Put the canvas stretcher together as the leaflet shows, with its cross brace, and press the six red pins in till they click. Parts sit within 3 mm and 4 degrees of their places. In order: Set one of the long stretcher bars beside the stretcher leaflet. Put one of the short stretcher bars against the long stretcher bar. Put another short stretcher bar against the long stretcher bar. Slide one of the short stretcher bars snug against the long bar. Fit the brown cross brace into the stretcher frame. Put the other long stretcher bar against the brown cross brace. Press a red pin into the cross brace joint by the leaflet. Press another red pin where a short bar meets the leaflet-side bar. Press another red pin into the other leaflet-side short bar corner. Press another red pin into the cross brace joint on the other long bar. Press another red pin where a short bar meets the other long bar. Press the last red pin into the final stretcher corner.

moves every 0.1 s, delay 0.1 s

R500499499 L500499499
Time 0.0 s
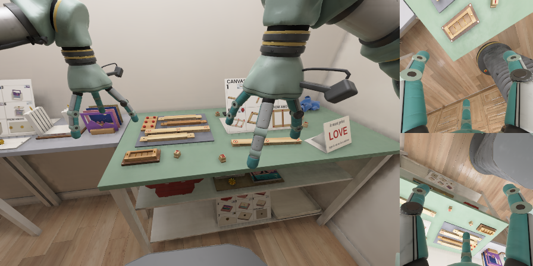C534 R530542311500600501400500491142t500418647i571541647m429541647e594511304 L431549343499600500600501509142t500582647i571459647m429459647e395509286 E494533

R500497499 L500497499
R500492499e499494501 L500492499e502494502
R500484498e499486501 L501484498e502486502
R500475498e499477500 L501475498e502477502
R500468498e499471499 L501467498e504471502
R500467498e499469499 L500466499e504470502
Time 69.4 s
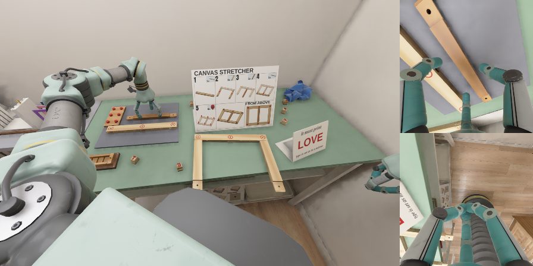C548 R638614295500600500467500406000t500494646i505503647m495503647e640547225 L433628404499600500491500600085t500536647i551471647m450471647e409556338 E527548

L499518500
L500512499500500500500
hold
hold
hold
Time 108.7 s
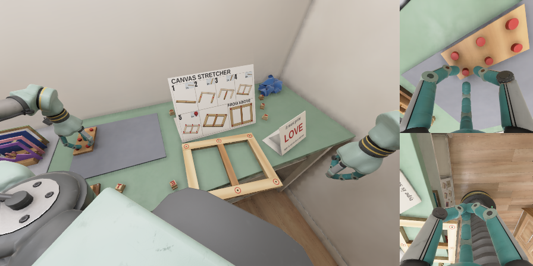C548 R614615306499600501479501402000t500494646i504503647m495503647e636548239 L370628352500600499467501594031t500524647i521488647m479488647e366548284 E527548

L503510498t500495500i495503500
L503511497t500495500m504503500
L502507498t500495500i495503500m504503500
Lt500495500i495503500m504503500
Lt500495500i495503500m504502500
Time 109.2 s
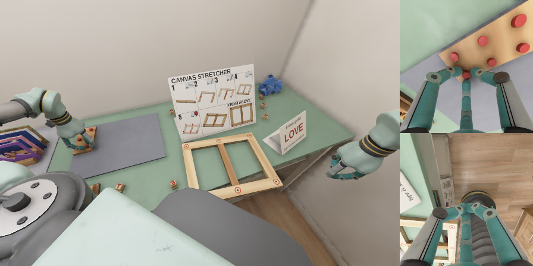C548 R614615306499600501479501402000t500494646i504503647m495503647e636547239 L370631351500600499467501594019t500517647i515491647m484491647e366549285 E527548

Lt500495500i495503500m505502500
Lt500497500i499501500m505502500
Lt500499500i498501499m501501500
Lt500495497i492504495m506504496
Lt500491495i487507492m510506493
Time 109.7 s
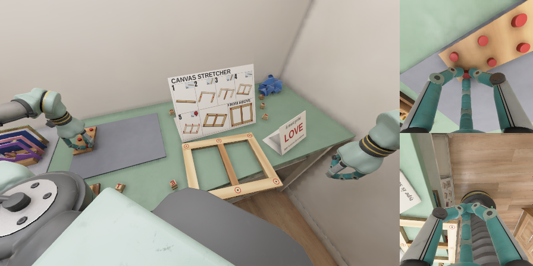C548 R614615306499600501479501402000t500494646i504503647m495503647e636547239 L370631351500600499467501594013t500514647i513493648m487493647e366549285 E527548

L501497499t500488494i484509491m514508492
L504487499500499500500
L509477498500498500500
L523474496500496500500
L538477493501493500500m513508492
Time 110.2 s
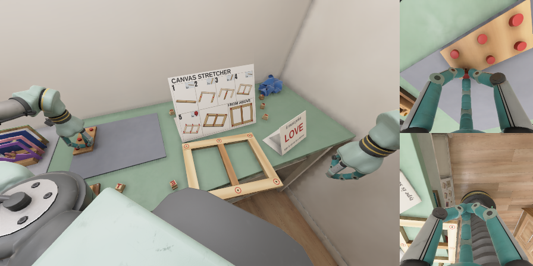C548 R614615306499600501479501402000t500494646i504503647m495503647e636548239 L372628351500600499466501594010t500513646i511494647m488493647e366549284 E527548

L551485491500491500500
L558491491500490500500e501504507
L567495492500488500500
L574497493500487500500
L582496494500485500500
